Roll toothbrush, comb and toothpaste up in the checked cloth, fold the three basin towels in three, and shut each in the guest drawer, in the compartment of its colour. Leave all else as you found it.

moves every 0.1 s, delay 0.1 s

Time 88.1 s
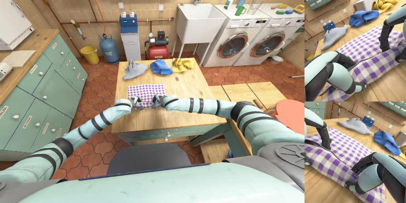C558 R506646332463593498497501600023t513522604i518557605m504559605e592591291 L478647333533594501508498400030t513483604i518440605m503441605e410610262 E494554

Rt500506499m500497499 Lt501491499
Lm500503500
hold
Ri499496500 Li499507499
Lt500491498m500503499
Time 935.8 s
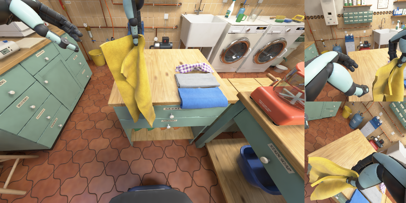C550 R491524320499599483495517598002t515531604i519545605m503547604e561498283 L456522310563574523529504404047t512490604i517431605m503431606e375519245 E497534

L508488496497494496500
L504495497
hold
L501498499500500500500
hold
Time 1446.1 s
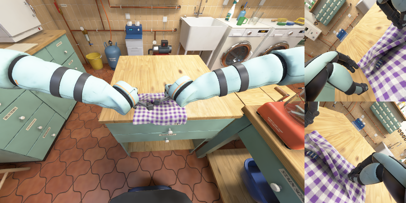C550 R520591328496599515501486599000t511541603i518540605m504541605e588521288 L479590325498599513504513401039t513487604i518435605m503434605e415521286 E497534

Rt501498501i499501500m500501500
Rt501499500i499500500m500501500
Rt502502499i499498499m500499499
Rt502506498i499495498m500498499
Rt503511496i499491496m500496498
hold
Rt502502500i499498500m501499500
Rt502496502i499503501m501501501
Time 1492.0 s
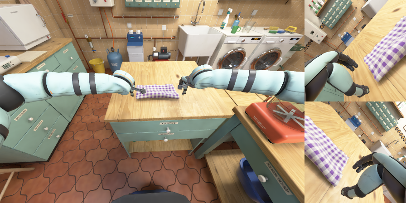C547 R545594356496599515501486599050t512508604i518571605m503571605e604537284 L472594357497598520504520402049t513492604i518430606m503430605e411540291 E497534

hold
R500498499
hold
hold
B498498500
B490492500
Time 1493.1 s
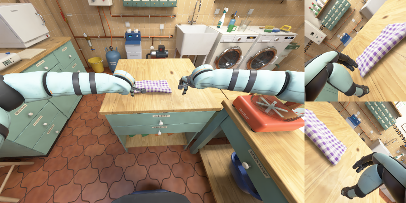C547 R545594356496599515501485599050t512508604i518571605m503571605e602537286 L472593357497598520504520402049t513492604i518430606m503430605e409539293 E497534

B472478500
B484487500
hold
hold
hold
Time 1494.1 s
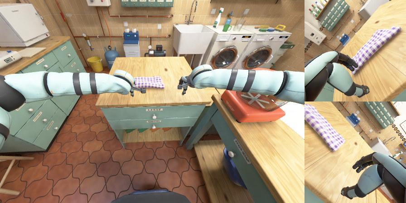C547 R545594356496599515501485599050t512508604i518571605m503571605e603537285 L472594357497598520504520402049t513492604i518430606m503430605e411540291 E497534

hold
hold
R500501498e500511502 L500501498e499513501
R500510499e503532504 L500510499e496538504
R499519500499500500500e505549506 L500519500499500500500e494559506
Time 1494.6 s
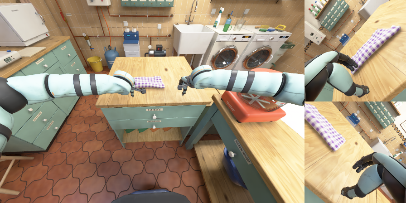C548 R545595356496599515501485599050t512508604i518571605m503571605e604538285 L472594357498598520504520402049t513492604i518430606m503429605e411541291 E497534

R499521501e506554506 L499521501e495566506
R500514501e505548504 L499514501e498560504
R500503498501500500500e502536502 L500503498502500500500e502548501
R500495496502500500500e500520501 L500495496e504529499
R500494496e498508501 Le504512499
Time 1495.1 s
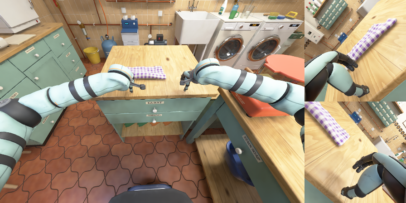C551 R546591349496599514502486599050t513508604i518571605m503571605e608551278 L472590350498598519504519402049t513492604i518430606m503429605e409560285 E497534

hold
hold
hold
R502497498t500499500i500501500m500501500 L504498487500506504500t500501500i500499500
R504493496t500498500i500502500m500502500 L508496475500513507500m500499500
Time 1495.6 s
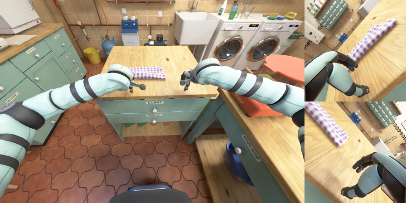C551 R546591349496599515502485599050t513508604i518571605m503571605e608553279 L473590350497598519503520402049t513492604i518430606m503429605e409563285 E497534

R505491495 L509495472500515508500
R505491496t500498500i500502500m500502500 L510496473500516508500t500501500i500499500
R506492497 L511497474500516509500m500499500
R506493497499500500500t500498500i500502500m500502500 L511497474500515509500t500501500i500499500
R505492497 L511496473500515508500
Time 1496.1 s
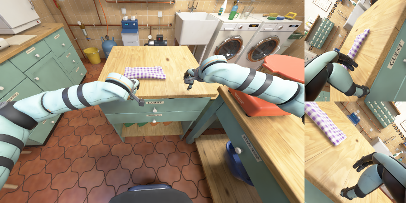C551 R549587348496599515502485599055t512506604i518573605m503573605e610551277 L478588336487596523471518406051t513493604i518429606m503428605e407562285 E497534

R505491497t500497500i500502500m500502500 L510496472499515508500t500501500i500499500m500499500
R505492496 L510496472499515508500
R505492496 L511497474500515508500
R504493497 L510505480505513508500
R502495499 L509515485510511507500
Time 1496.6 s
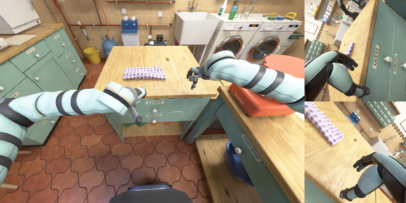C551 R552583346496599514502486599059t512503604i518575605m503575605e612548275 L484587323479593530443513419053t513494604i518428606m503428605e407559286 E497534

R500495499 L509519486511510507500
R500495498 L509519486512510507500
R501495498 L509520486512510506500e505516497
R501496499 L509521485512509506500e505515497
R500496500 L509521485512509507500
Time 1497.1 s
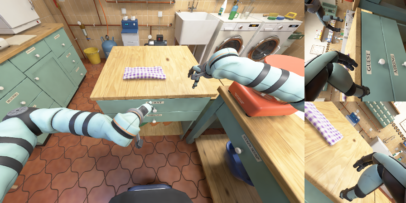C551 R553582346496599514502486599059t512503604i518575605m503575605e613547274 L490597316476581554426521436053t513494604i518428606m503428605e409568284 E497534

R500496500 L509521486512510507500
R500495499 L509521486512510507500
R499495499 L509521488512510507500
L511519499510511507500
L511518512507512509500e508485510
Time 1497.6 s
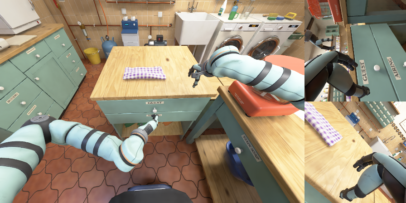C551 R553580347496599514502486599059t512503604i518575605m503575605e613546274 L496609310479562575413523457053t513494604i518428606m503428605e413577283 E497534

L510518517506513510500e509480512
L508517517506513510500e508482510
L508516516506512510500e510485508
L509517516506512510500e513488508
L510518516506513510500e514489508
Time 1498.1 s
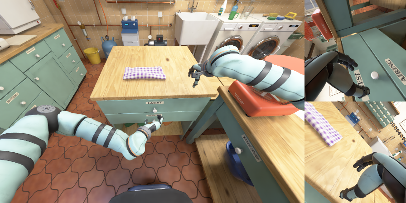C551 R553580347496599514502486599059t512503604i518575605m503575605e613546274 L503619320487548587402509481053t513494604i518428606m503428605e419570287 E497534

L508516516505512509500e514491507
L504508510503507505500
hold
hold
hold
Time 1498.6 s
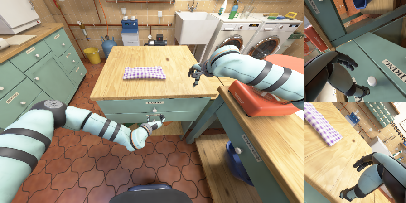C551 R553580346496599514502486599059t512503604i518575605m503575605e613546274 L507624325495541591400500495053t513494604i518428606m503428605e424566290 E497534

hold
L500504509
L500510520
L499511523
L498510521
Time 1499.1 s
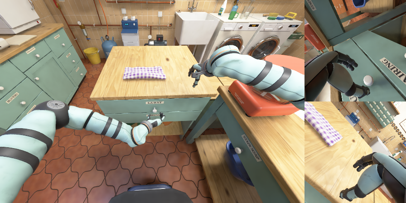C551 R553580347496599514502486599059t512503604i518575605m503575605e613546274 L507628331495541591400500495053t513494604i518428606m503428605e425567290 E497534

L498507516e507500501
L498503512
L498501510
L498501509
hold
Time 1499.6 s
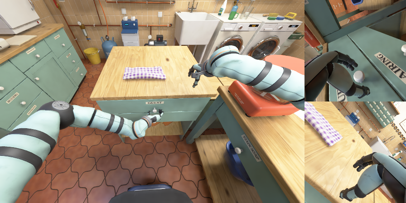C551 R553580347496599514502486599059t512503604i518575605m503575605e613546274 L507631340495541591400500495053t513494604i518428606m503428605e427568290 E497534

hold
L500498499
Lt500495500i500504500m500505500
hold
Li500504500
Lt500496500m500501500
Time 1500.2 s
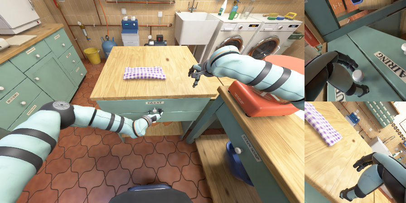C551 R553580347496599514502486599059t512503604i518575605m503575605e613546274 L507631341495541591400500495046t513490604i518431606m503431605e428568290 E497534

Lt501489499i500507499m500503499
Lt500498500i500502500m500501500
Lt500490498i500507499m500505499
Lt499500500i500503500m500504500
Lt500501500i500501500m500502500
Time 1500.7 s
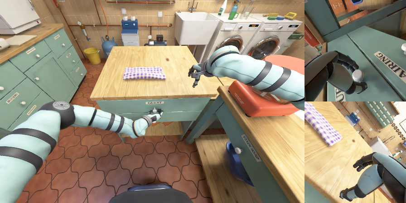C551 R553580347496599514502486599059t512503604i518575605m503575605e613546274 L507632340495541591400500495033t513482604i518437605m504435605e428568290 E497534

Lt501492499i500506499m500502500
Lt500501501i500500501m500501501
Lt500495500i500504500m500502500
Lt500489497i500508498m500505499
Lt502475492i499517495m500510498
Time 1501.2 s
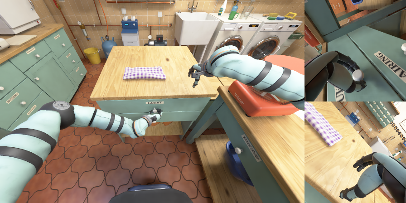C551 R553580347496599514502486599059t512503604i518575605m503575605e613546274 L507632340495541591400500495027t513479604i518440605m504438605e428568290 E497534

Lt503475490i499518494m500510497
Lt502478492i499516495m500507498
Lt502476490i499518494m500506498
Lt503475490i499520494m500507498
Lt503474489m500508498
L500498499500500500500t503473488i500521492
Lt503472488
hold
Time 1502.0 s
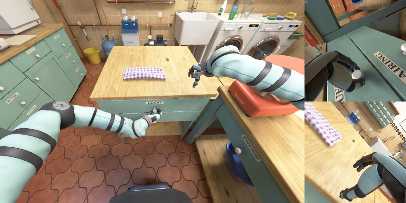C551 R553580347496599514502486599059t512503604i518575605m503575605e613546274 L507632340495541591400500495018t513475604i518444605m503445604e428568290 E497534

hold
hold
L500497495
L500497491
L500497487i496519493m501508496
L501496484
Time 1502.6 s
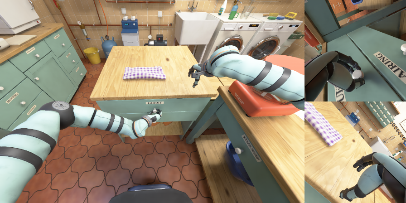C551 R553580346496599514502486599059t512503604i518575605m503575605e613546274 L507632339495541591400500494017t513474604i521445605m503445605e427568290 E497534

L502497479
R499497497 L502497475e499504499
L502497472e499504499
L502497472e499507497
L503497472e499508496
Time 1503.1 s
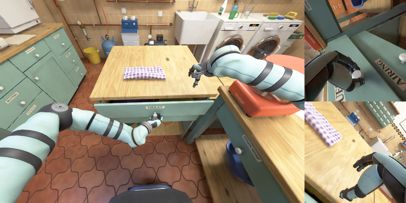C551 R553580346496599514502486599059t512503604i518575605m503575605e613546274 L507631329495541591400499494017t513474604i518444605m502444605e426570289 E497534

L503497472e499509496
L503497471t503474488m502510495e499510497
L503497471e499510496
L502497471e499511495
L502497471e499511495
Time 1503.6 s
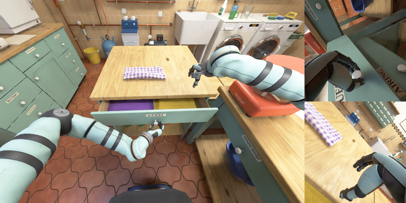C551 R553580346496599514502486599059t512503604i518575605m503575605e613546274 L508632316494541591400499494017t513474604i518444605m503444605e425575287 E497534

L502497471e500512495
L502497471e501512494
L503497471e501513494
L503496471e502514494
L502496471e502514493
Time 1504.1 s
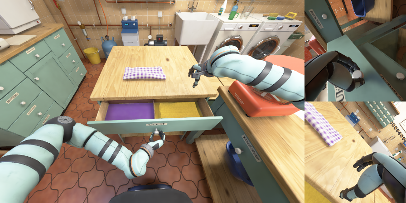C551 R553580346496599514502486599059t512503604i518575605m503575605e613546274 L508632302494541591400499494017t513474604i518444605m503444605e424582284 E497534

L502496471e502514492
L502495470e502515491
L502495470e503515491
L502496476
L501496482
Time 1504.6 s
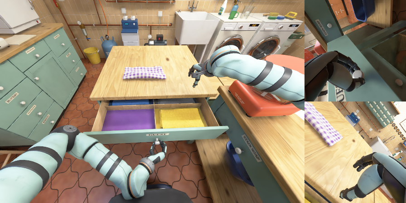C551 R553580346496599514502486599059t512503604i518575605m503575605e613546274 L509631288494542591400499494017t514474604i518444605m503444605e425590279 E497534

L501496483
L501495484
L500495488
hold
hold
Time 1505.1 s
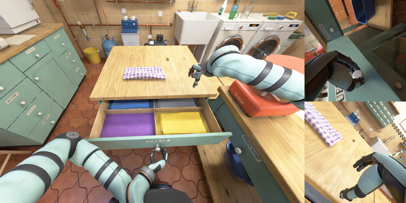C551 R553580346496599514502486599059t512503604i518575605m503575605e613546274 L509631282494542591400499494017t514474604i518444605m503444605e425594276 E497534

Lt501475488m501511494
L500496495
L500496493
L500496490
L501497489
L501497490
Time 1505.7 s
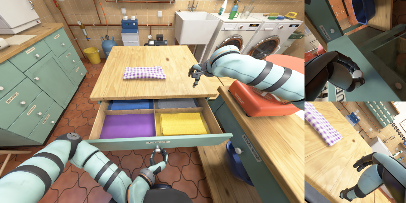C551 R553580346496599514502486599059t512503604i518575605m503575605e613546274 L509631280494542591400499494017t514474603i518444605m504444605e425595275 E497534

L501497492
hold
Lt500474489
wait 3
R500497498
hold
hold
R499497498
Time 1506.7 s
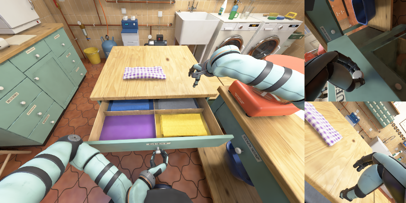C551 R553580346496599514502486599059t512503604i518575605m503575605e613546274 L509631279494541591400500494017t513474604i518445605m504444605e426597274 E497534

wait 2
Lt500475489i499518493
Lt500476491i499517494
Lt500487496i500509497m500505497
Lt500499500i500501500m500500501
Lt500501500i500499500m500499500
L500497496t500501500i499498500m500498500
Lt500501499i499498500m500498499
Li500498500
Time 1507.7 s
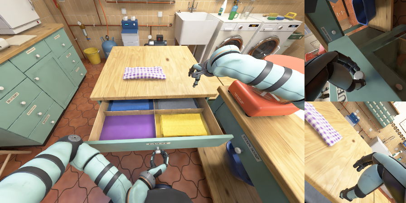C551 R553580346496599514502486599059t512503604i518575605m503575605e613546274 L509631279495541591400500495022t514477604i518443605m503442605e426597274 E497534

Lt500506500i500495500m500495500
L499498500t499509500i500493500m500493500
Lt499508501m500495501
Lm500497500
hold
Lt500501500
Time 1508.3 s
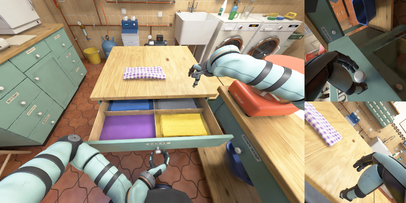C551 R553580346496599514502486599059t512503604i518575605m503575605e613546274 L509631279495541591400500495038t513486604i517435605m503435605e426597274 E497534

Lt500505500i500495500m500496500
Lt500507500i500493500m500494500
hold
hold
hold
hold
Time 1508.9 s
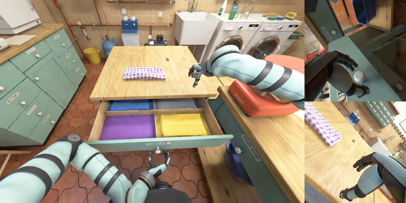C551 R553580346496599514502486599059t512503604i518575605m503575605e613546274 L509631279495541591400500495051t512493605i517428605m503429605e426597274 E497534

L500495499497500500500e501494504
L500489498492500500500e498491507
L499484497489500499500e495490506
L500483496488500499500e494490506
L500482496487500499500e495490506
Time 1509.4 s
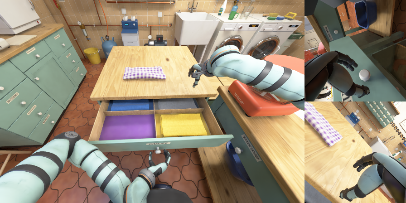C551 R553580346496599514502486599059t512503604i518575605m503575605e613546274 L509627278495553585400499495051t513493605i517428605m503429605e425594276 E497534

L499482495487500499500e495490506
L499481496487500499500e495489507
L499479500486499499500e496485509
L500478502486499499500e496482510
L500478502486499499500e495479510
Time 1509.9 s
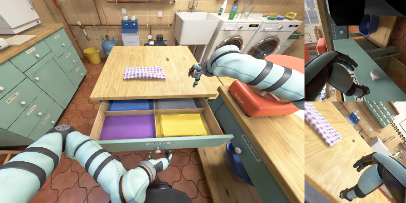C551 R553580346496599514502486599059t512503604i518575605m503575605e613546274 L509618277495573568400499494051t513493605i517428605m503429605e422588280 E497534

L500479503486499499500
L500479504485499499500
L500479503485499499500
L499478503486499499500
L499479503485499499500
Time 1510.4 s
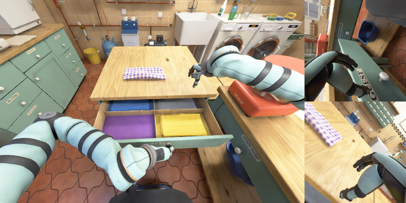C551 R553580346496599514502486599059t512503604i518575605m503575605e613546274 L509608279496589545400499493051t513493605i517428605m503429605e420576286 E497534

L499479504485499499500
R499498499 L495479510488496498500t500501500m500499500
R497497501 L487482519493490496500
R496497502 L482484526496486496500t500502500i500499500m500498500
R495497502 L482485529497486496500
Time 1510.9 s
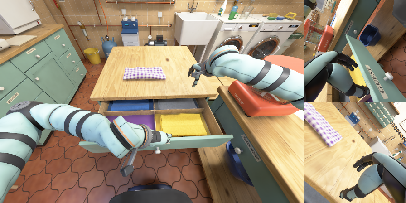C551 R552580347496599514502486599059t512503604i518575605m503575605e612546275 L505599286496597524402501482052t513494605i517428605m503428605e413565287 E497534

R496497502 L483485530497486496500i500498500m500498500
R497496501 L483485530497486497500t500501500
R497496501 L482484529497486497500t500502500i500498500m500498500
R496497502 L483484528497485496500
R495497502 L483484528497485496500t500502500i500498500m500498500
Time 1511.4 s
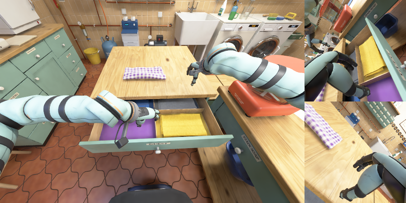C551 R551579349496599514502486599059t512503604i518575605m503575605e611546277 L495591303498599516410505456057t513495605i517426605m503426605e402558283 E497534

R496497502 L483485528497486497500
R494497504i500501500m500501500 L483488528498486497500t500502500i500498500m500498500
R490499508499500500500 L483494530499485498500
R488500511 L482497533499485499500t500503500i500498500m500498500
R487500512499500499500 L482496535499485499500t500502500i500498500
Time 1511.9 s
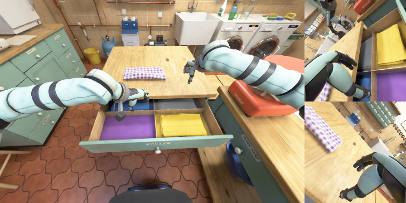C551 R547579352496599513502487599060t512503604i518576605m503576605e607547280 L485586320499599511427507432061t512498605i518424605m503424605e397553281 E497534

R487500512499500499500t500499500i500501500m500501500 L481495535499485499500t500503500i500497500m500497500
R486500511499500500500 L481494534499485499500i500498500
R486500510499500500500 L481494534499485499500t500502500i500498500m500497500
R486500511499500500500 L482495533499485499500
R485501511499500500500 L482496532499485499500t500502500i500498500m500498500
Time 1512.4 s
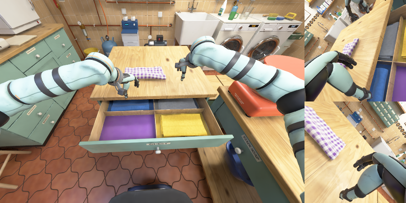C551 R539580359497599510501490600062t512502604i518577605m503577605e598548287 L474584339499600506449505414068t512501605i518421605m503420605e398551281 E497534

R485502511499500500500 L481497531500485499500
R486503511499500500500t500499500i500501500m500501500 L481497532500485499500t500502500i500497500m500498500
R487502511 L481497533499485500500i500498500
R485503513499500500500 L484498534499486500500t500502500i500498500m500498500
R483505516 L489501535500487500500
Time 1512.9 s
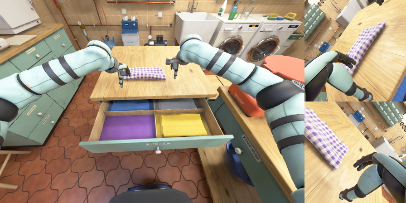C551 R532582367497600507501493600063t512501604i518577605m503577605e588549292 L464583358500600503476503403073t512503605i518417605m503418605e402550284 E497534

R482507517499500500500t500499500i500501500m500501500 L492505536501488500500t500502500i500498500m501498500
R482507518 L493505538501489501500i500499500
R482506517500500500500 L492504539500489501500t500502500i500498500m500498500
R483505516499500500500 L491503538500489501500m500498500
R488503512 L493502528501491501500
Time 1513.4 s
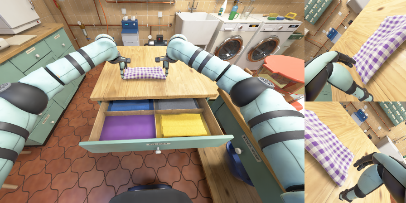C551 R522586377497600503501497600065t512501604i518578605m503578605e572551297 L458586379500600500498500400079t512506604i518414605m504415605e417550290 E497534

R494501504 L498500511
R499498499
L501498498
hold
hold
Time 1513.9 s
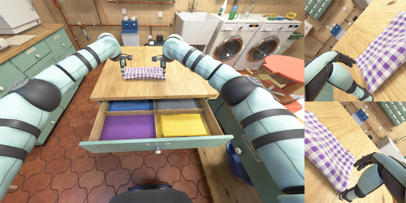C551 R519587380497600503501497600065t512500604i518578605m503578605e565551298 L457587384499600501504501400080t512507604i518414605m504414605e426550293 E497534

hold
hold
R501499498 L501498496
hold
hold
